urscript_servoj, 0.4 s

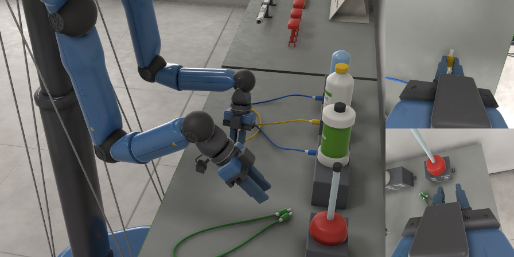R joints 20 5 121 13 -84 -16, 558 -337 1055, 68 -1 -73, -1 -100 0, 30. L joints -9 0 98 16 -98 -89, 420 100 853, -4 -27 -96, -99 17 0, 16. Torso joints 759. Base. Camera 663 -1331 1909, -22 80 -56, 97 24 -3
servoj([0.3519, 0.0825, 2.1071, 0.2294, -1.4712, -0.2791]) # right
rq_move(172) # right
servoj([-0.1553, -0.0063, 1.7170, 0.2811, -1.7064, -1.5493]) # left
rq_move(210) # left
set_torso([0.759])
set_base([0.000, 0.000, 0.0000])

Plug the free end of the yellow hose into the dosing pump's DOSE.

servoj([0.3519, 0.0818, 2.1087, 0.2293, -1.4718, -0.2789]) # right
servoj([-0.1622, 0.0250, 1.7694, 0.2865, -1.7871, -1.5191]) # left
rq_move(255) # left
set_base([0.000, 0.000, 0.0003])
